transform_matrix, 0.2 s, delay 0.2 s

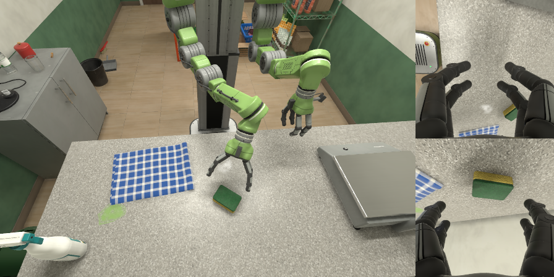R 759 -49 109, 56 -31 -77, 44 90 -4, 126, tips 18 -71 147, 18 71 147, -18 71 147, -18 -71 147. L 580 229 151, 18 3 -98, 98 11 18, 54, tips 18 39 147, 18 -30 147, -18 -30 147, -18 30 147. Camera 1028 -150 741, -58 5 -81, 8 100 0
right matrix: -0.700 0.441 0.561 0.759 0.314 0.896 -0.313 -0.049 -0.641 -0.043 -0.766 0.109; gripper: 0.126; thumb: 0.018 -0.071 0.147; index: 0.018 0.071 0.147; middle: -0.018 0.071 0.147; ring: -0.018 -0.071 0.147
left matrix: -0.115 0.977 0.180 0.580 0.993 0.112 0.027 0.229 0.006 0.182 -0.983 0.151; gripper: 0.054; thumb: 0.018 0.039 0.147; index: 0.018 -0.030 0.147; middle: -0.018 -0.030 0.147; ring: -0.018 0.030 0.147

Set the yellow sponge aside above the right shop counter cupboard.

right matrix: -0.619 0.475 0.626 0.779 0.329 0.880 -0.342 -0.022 -0.714 -0.006 -0.701 0.088; index: 0.018 0.071 0.146; middle: -0.018 0.071 0.146; ring: -0.018 -0.071 0.146
left matrix: -0.316 0.927 0.201 0.580 0.948 0.316 0.032 0.232 -0.034 0.200 -0.979 0.142; gripper: 0.037; thumb: 0.018 0.031 0.147; index: 0.018 -0.028 0.147; middle: -0.018 -0.028 0.147; ring: -0.018 0.028 0.147
